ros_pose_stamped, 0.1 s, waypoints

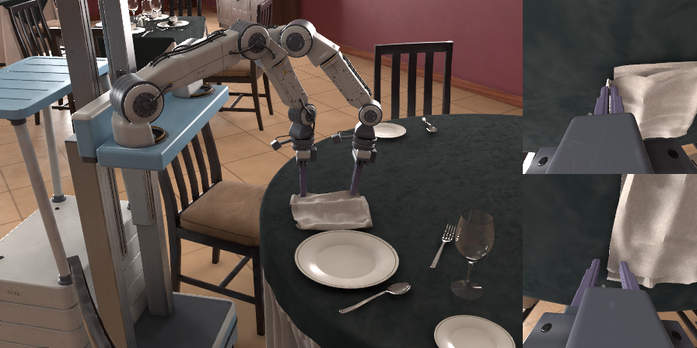R 621 148 19, 2 -7 -100, 24 -97 8, 32. L 773 166 27, -15 -8 -98, 24 -97 5, 2. Camera 914 -1396 839, -24 87 -44, 97 25 -4
right_pose: {position: {x: 0.6211, y: 0.1481, z: 0.0193}, orientation: {x: 0.992, y: 0.120, z: 0.003, w: 0.038}}
right_gripper: {position: 0.0323}
left_pose: {position: {x: 0.7727, y: 0.1661, z: 0.0265}, orientation: {x: 0.989, y: 0.116, z: -0.081, w: 0.033}}
left_gripper: {position: 0.0021}

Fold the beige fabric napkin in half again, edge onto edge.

right_pose: {position: {x: 0.6209, y: 0.1485, z: 0.0155}, orientation: {x: 0.992, y: 0.120, z: 0.005, w: 0.040}}
left_pose: {position: {x: 0.7735, y: 0.1654, z: 0.0269}, orientation: {x: 0.989, y: 0.119, z: -0.078, w: 0.030}}
left_gripper: {position: 0.0035}
